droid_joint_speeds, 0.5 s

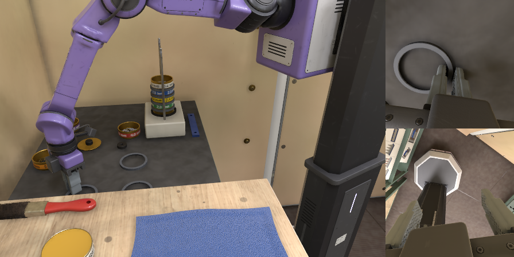R joints 154 31 56 136 -23 -74 77, 290 -80 1126, 0 0 -100, 34 -94 0, 94. L joints 142 73 -45 75 -4 -33 50, 196 705 794, 0 0 -100, 95 32 0, 14. Torso joints 826. Base. Camera -528 729 1339, 76 -42 -49, -48 -88 -1

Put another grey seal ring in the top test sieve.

[0.00, 0.00, 0.00, 0.00, 0.00, 0.00, 0.00, 0.00, 0.01, 0.00, -0.01, 0.00, 0.01, 0.00, 0.00, 0.94, 0.000, 0.000, 0.000, 0.000]
